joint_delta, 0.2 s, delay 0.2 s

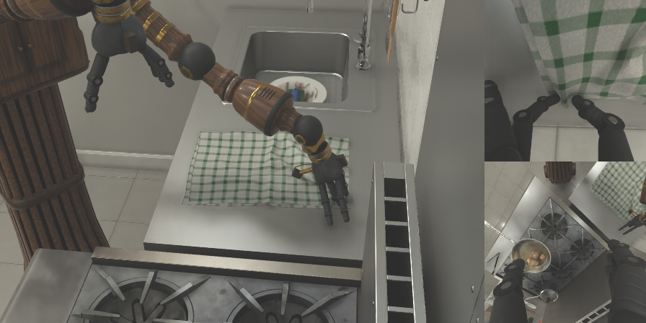R joints 110 -22 7 8 -115 -65, 666 29 583, 0 0 -100, 0 100 0, 126, tips 0 -75 145, 23 74 147, 0 74 147, -23 74 147. L joints 47 22 27 4 -53 -64, 711 562 33, 32 29 -90, -66 75 1, 18, tips 0 19 145, 23 -101 130, 0 -16 147, -23 -103 129. Torso joints 938. Camera 1598 -367 1225, -63 43 -64, 59 80 -4

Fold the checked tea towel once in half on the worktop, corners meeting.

R490500519497490501500 L508498486497506500486t500494500i500498499m500509499r500501501
